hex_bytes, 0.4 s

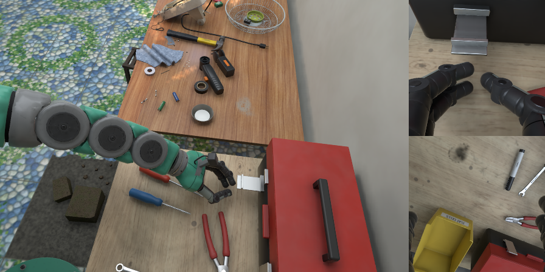R -36 352 -141, 0 100 0, -37 0 93, 126, tips 0 -75 146, 12 74 147, -12 74 147. L 99 617 248, 78 62 -9, -11 0 -99, 7, tips 0 13 146, 12 -11 146, -12 -11 146. Camera 654, 6 84 54, 100 -7 0

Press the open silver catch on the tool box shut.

8017FD8008008008010008008008008008008008008008009387F87E07FF800801F20800800800800800800800800800
